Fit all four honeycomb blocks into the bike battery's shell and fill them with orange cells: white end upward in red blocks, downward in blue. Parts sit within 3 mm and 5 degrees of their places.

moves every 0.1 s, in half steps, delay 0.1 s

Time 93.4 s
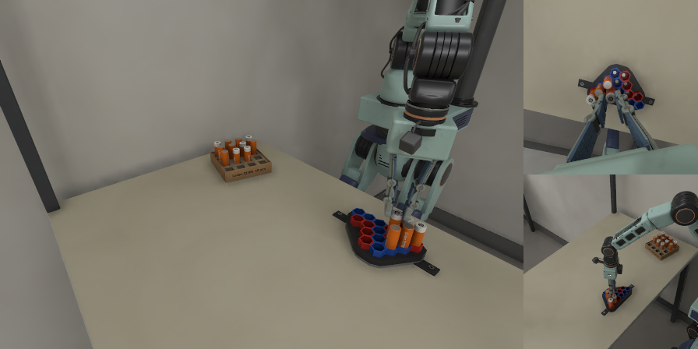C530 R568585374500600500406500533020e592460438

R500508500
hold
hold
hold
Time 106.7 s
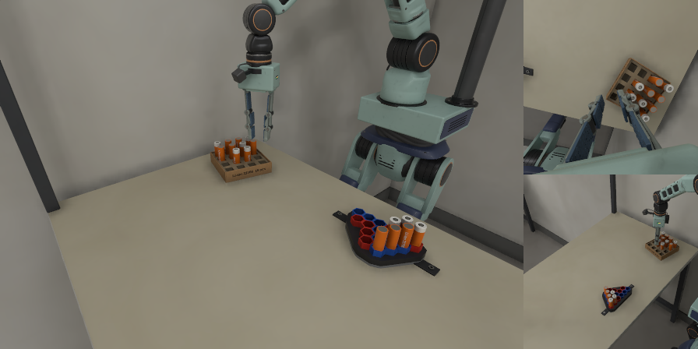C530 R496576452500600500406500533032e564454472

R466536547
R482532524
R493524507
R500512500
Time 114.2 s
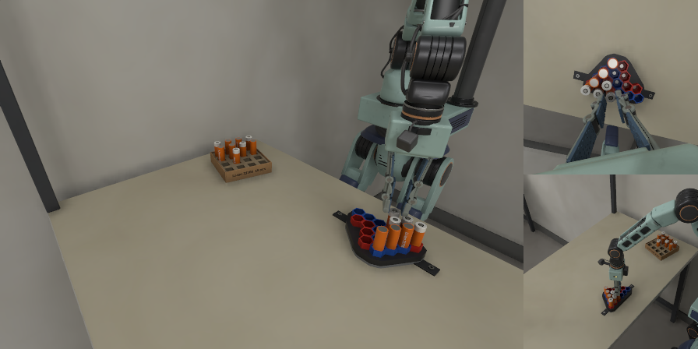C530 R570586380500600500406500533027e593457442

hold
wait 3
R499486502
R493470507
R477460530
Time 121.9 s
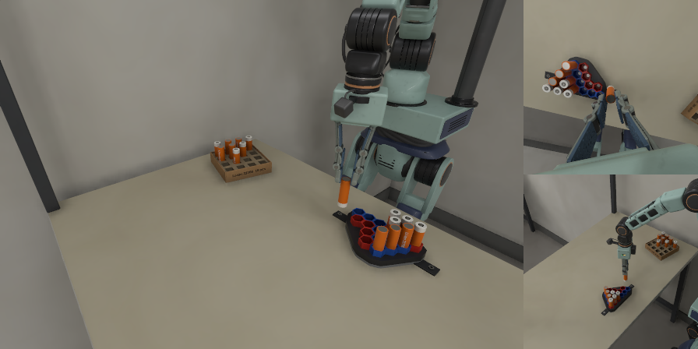C530 R548577392500600501406500533020e586454450

R548512426
R536514442
R525512459
R515506476
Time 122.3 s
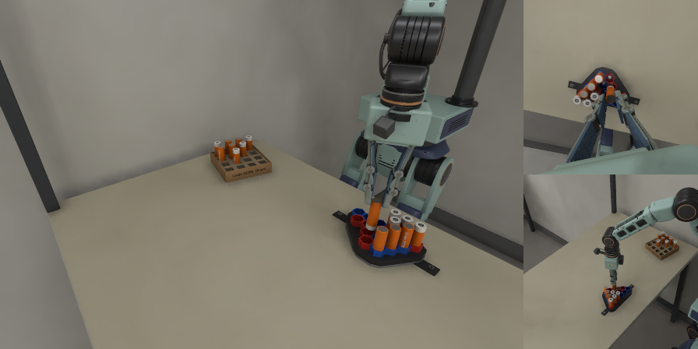C530 R559580376500600501406500533020e590459441

R506502490
hold
hold
hold
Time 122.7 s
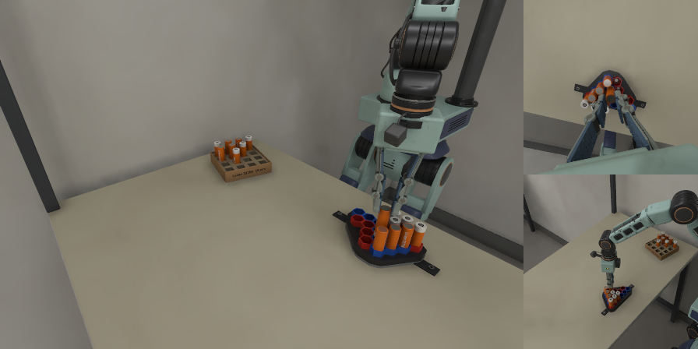C530 R561581373500600500406500533020e590460439

hold
R500502500
R501504498
R502508497
R501510498
R500510500
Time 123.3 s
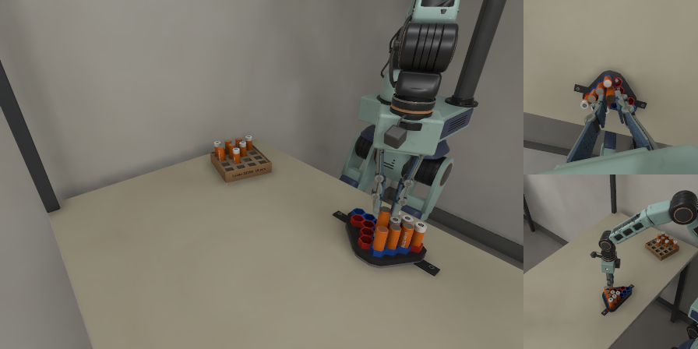C530 R561582373500600500406500533020e590461438

R500510500
R500510500
R500510500
R500510500
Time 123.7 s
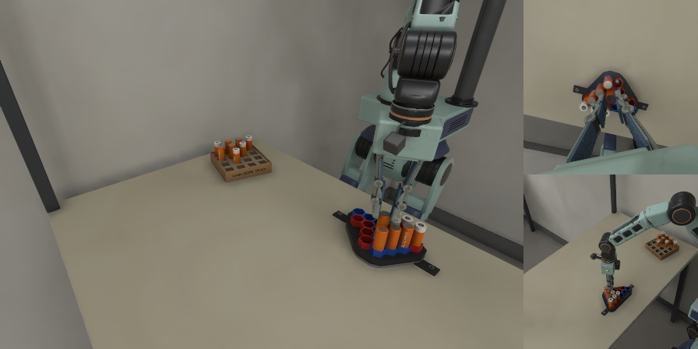C530 R561584373500600500406500533020e590462437

R500512500
R500508500
hold
hold
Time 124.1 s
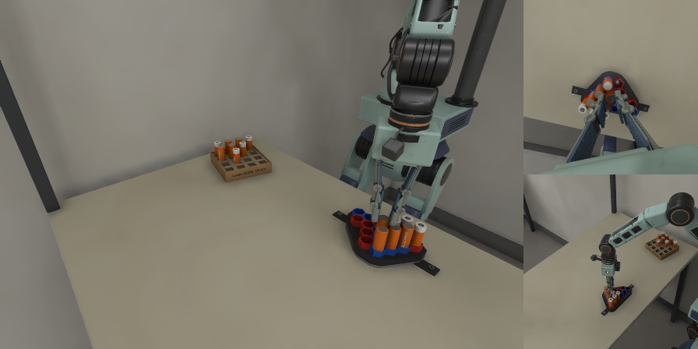C530 R561587373500600500406500533020e589463436

R500500500500500500512
hold
hold
hold
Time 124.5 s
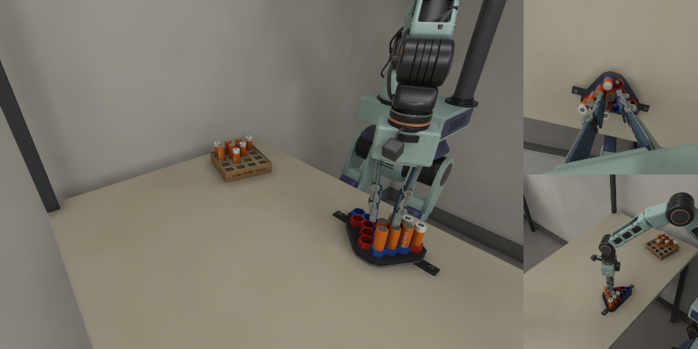C530 R561587373500600500406500533032e589463436

hold
hold
R498486503
R495472508
R476462527
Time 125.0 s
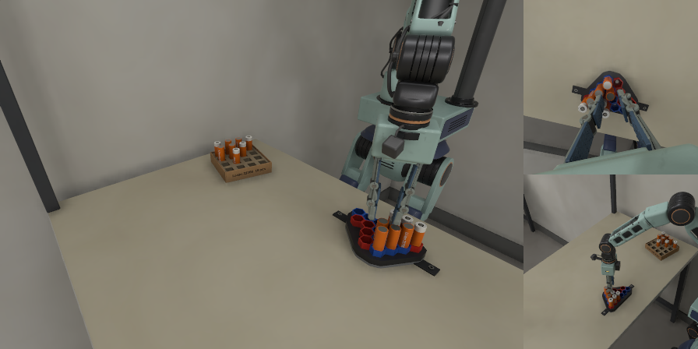C530 R561585373500600500406500533032e589462437

R456460548
R441468565
R433480574
R429492576
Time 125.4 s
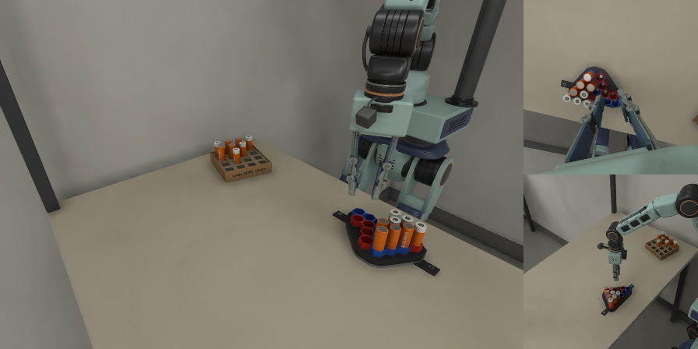C530 R550577384500600500406500533032e587456445

R429496576
R431498577
R432498575
R431500577
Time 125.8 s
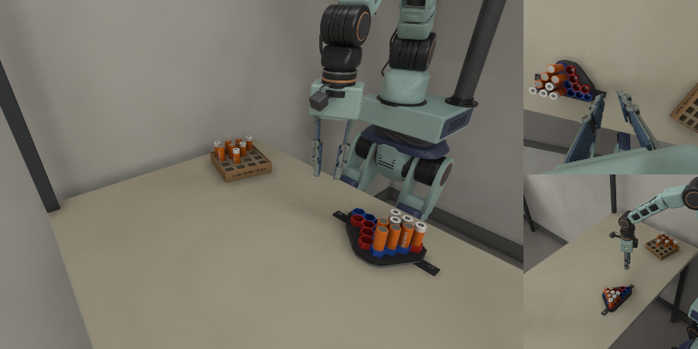C530 R535576401500600500406500533032e582453453

R428498578
R429498576
R428498578
R429498576
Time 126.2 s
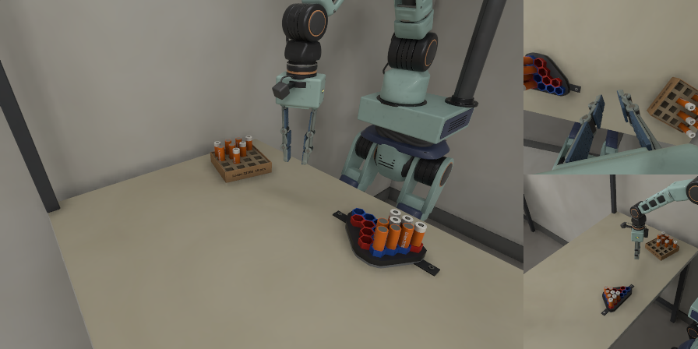C530 R519576418500600500406500533032e576453460

R429498576
R431500577
R430500579
R431500577
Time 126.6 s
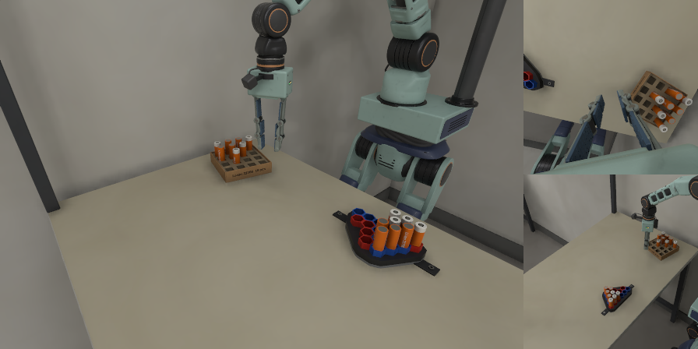C530 R503576435500600500406501533032e568454466

R430502574
R432510575e463520515
R433516574
R445528558
